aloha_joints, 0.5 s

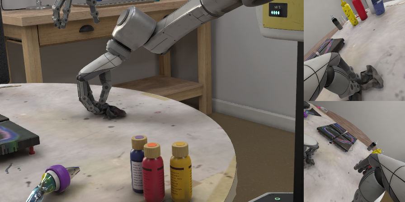R joints 19 88 -5 129 70 -74 47, 548 -439 213, 0 0 -100, 100 0 0, 104, tips 9 -10 133, 25 112 135, 7 113 135, -11 113 131. L joints 91 12 -100 83 51 -50 82, 653 -210 17, 0 0 -100, -87 50 0, 0, tips 17 -43 134, 26 -56 136, 5 -53 136, -11 -52 131. Torso joints 590. Camera 1280 833 357, -59 -76 -26, -78 62 -5
[1.587, 0.216, -1.737, 1.454, 0.883, -0.872, 1.429, 0.00, 0.017, -0.043, 0.134, 0.026, -0.056, 0.136, 0.005, -0.053, 0.136, -0.011, -0.052, 0.131, 0.325, 1.534, -0.093, 2.248, 1.230, -1.294, 0.814, 1.00, 0.009, -0.010, 0.133, 0.025, 0.112, 0.135, 0.007, 0.113, 0.135, -0.011, 0.113, 0.131, 0.590]

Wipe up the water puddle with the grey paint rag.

[1.584, 0.223, -1.737, 1.455, 0.883, -0.868, 1.423, 0.00, 0.020, -0.069, 0.123, 0.021, -0.038, 0.129, 0.005, -0.044, 0.131, -0.011, -0.052, 0.131, 0.325, 1.534, -0.093, 2.248, 1.230, -1.294, 0.814, 1.00, 0.009, -0.010, 0.133, 0.025, 0.112, 0.135, 0.007, 0.113, 0.135, -0.011, 0.113, 0.131, 0.590]
